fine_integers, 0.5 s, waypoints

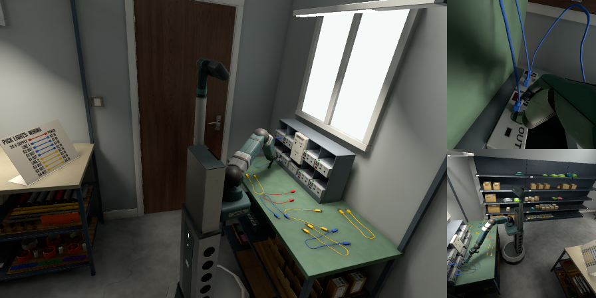R 753 403 74, 87 -12 -49, 17 98 6, 9, tips 15 30 124, 16 62 125, 6 45 63. Base. Camera -515 -910 918, 44 79 -41, 89 -45 10
75283,40264,7361,2139,20680,-428,870,1458,2981,12388,1603,6237,12516,631,4465,6304,0,0,0

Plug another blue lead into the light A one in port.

74836,40293,7793,2127,20687,-418,1506,1477,2534,12439,1501,6770,12495,632,4385,7089,2,0,-4
